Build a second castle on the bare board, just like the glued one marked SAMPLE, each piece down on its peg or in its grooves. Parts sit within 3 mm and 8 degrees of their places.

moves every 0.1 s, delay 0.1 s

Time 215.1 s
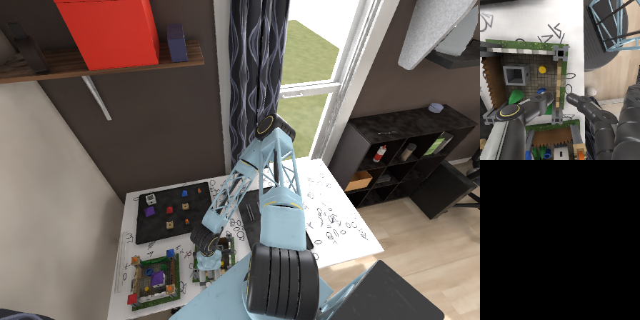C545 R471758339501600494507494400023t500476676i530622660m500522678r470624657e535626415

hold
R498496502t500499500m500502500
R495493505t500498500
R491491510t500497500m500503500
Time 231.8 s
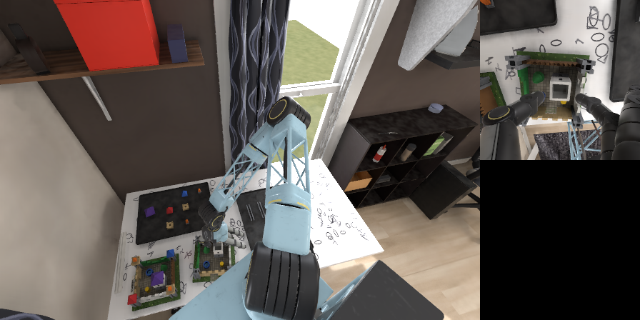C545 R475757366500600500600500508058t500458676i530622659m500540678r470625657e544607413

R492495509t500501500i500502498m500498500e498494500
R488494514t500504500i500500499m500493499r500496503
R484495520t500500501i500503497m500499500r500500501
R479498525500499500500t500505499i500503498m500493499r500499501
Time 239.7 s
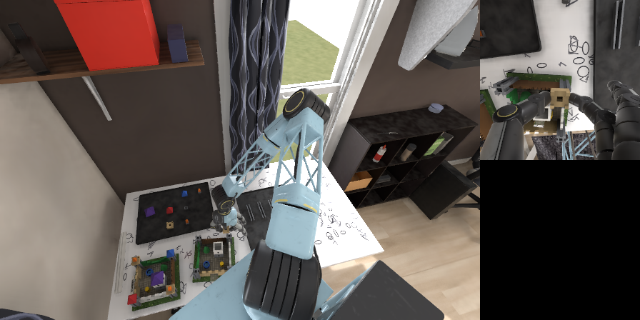C545 R486756382500600499600500508028t500473675i530595676m500524678r470595676e557599408

R507515495500501499500
R502511499e503513502
R500505500
hold
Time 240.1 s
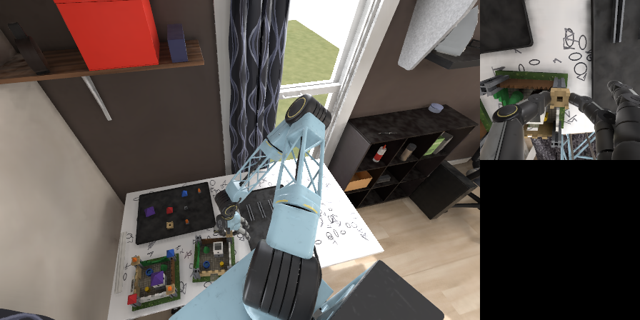C545 R489761381500600499600500507028t500473675i530595676m500524678r470595676e559604409

hold
hold
hold
R499501499
R498501499
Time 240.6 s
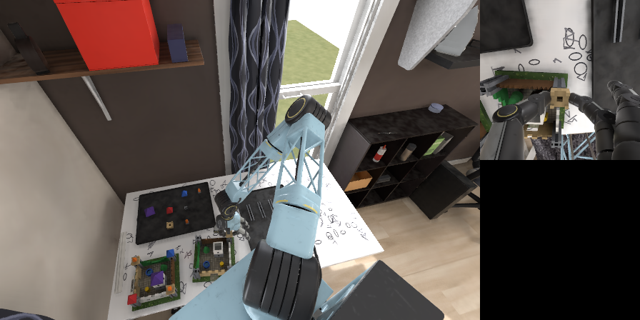C545 R488761381500600499600500507028t500473675i530595676m500524678r470595676e559604409

R499502499
hold
R500501500
hold
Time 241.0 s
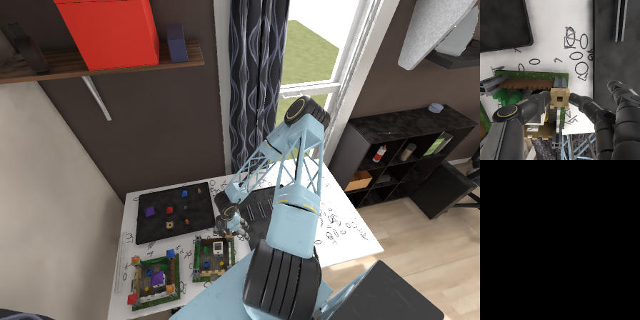C545 R488761380500600499600500507028t500473675i530595676m500524678r470595676e559605409

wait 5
R500501500
R500502500
R500503499
R500503499
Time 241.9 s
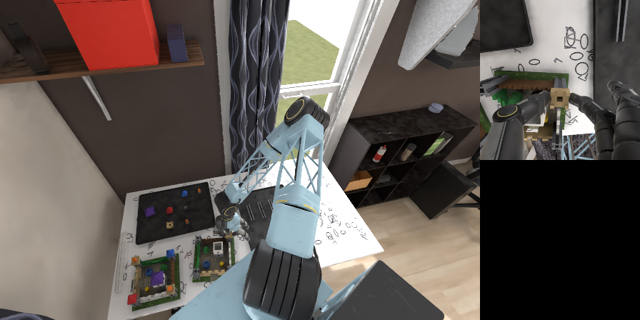C545 R488762380500600499600500507028t500473675i530595676m500524678r470595676e559606409

R500503500
R500503500
R500503500
R500502500
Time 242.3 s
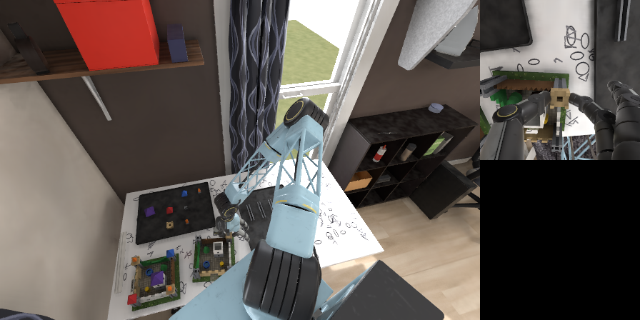C545 R488764380500600499600500507028t500473675i530595676m500524678r470595676e558607409

R500502500
hold
R500502500
R500502500
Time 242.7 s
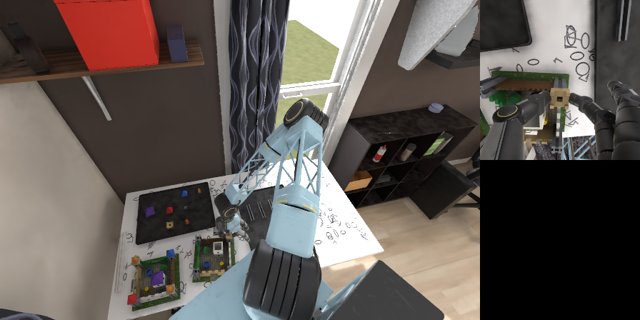C545 R488764380501600499600500507028t500473675i530595676m500524677r470595676e558608409

R500500500
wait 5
Rm500480493
Rt500506498m500490497
Rt500499500m500499500
Rm500501500
hold
Rt500499500m500501500
Rt500498500
Rt500494500i500504498m500505500r500504498
Rt500492500i500515492m500509500r500515492
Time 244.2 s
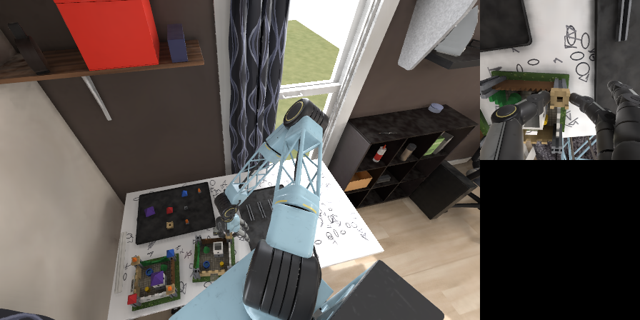C545 R488764380500600499600500507034t500470676i530595676m500527678r470595676e558608409

Rt500494500i500517491m500507500r500520489
Rt500497500i500516490r500519488
Ri500514490r500515489
Ri500512491r500510492
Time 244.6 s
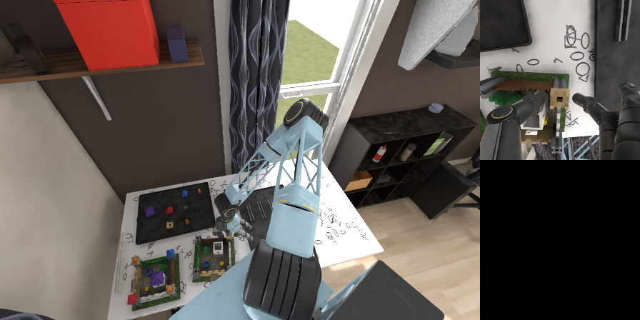C545 R488764380500600499600500507047t500463676i530614665m500534678r470616664e558608409

R500498500
R500495500i500504497r500503497
R500490500
R500486500
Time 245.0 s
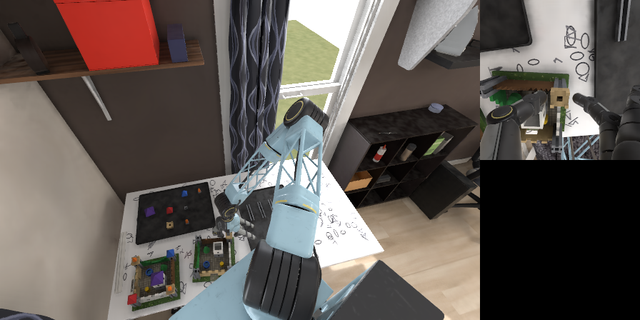C545 R488763380500600499600500507048t500463676i530624658m500534678r470623658e558605409

R500485500
R499486499i500502498
R499490500
hold
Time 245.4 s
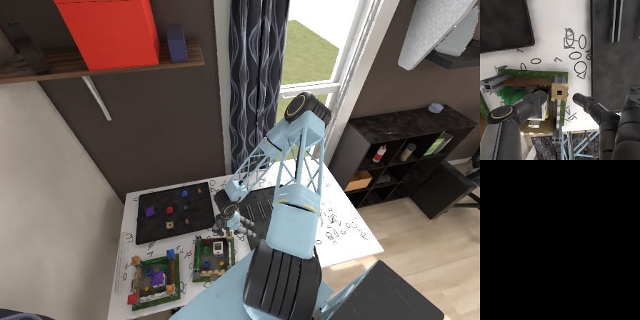C545 R488757380500600500600500507048t500463676i530623659m500534678r470624657e558599408

hold
R500500500i500503497
R498498503
R494496507e497496500
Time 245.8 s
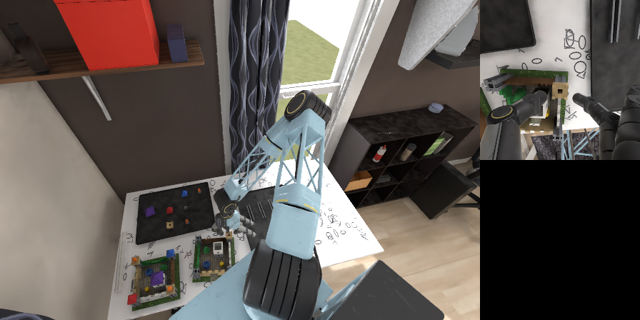C545 R488756381500600499600500507048t500463676i530623659m500534678r470624657e557599408

R487496512
R481497514
R473498516500499500500e478498505
R467499518500498500500
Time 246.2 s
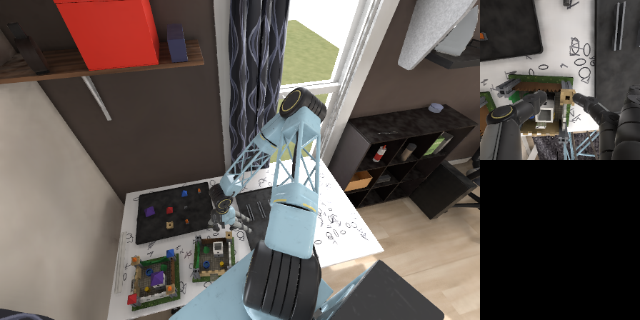C545 R480754387500600499600500507048t500463676i530622659m500534678r470624657e551597409

R463500520500498500500
R460501521500498500500e470506507
R458502520500497500500
R458501520501497500500
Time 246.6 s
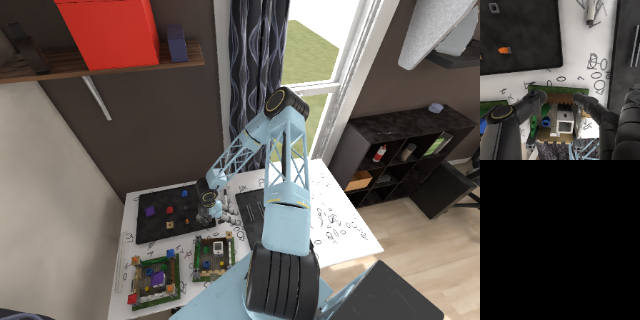C545 R463755395501600499599499511048t500463676i530622659m500534678r470624657e537599412

R458501520501497501500e471509504
R457500520500497501500
R458500521500497501500e474512503
R458500521501497500500
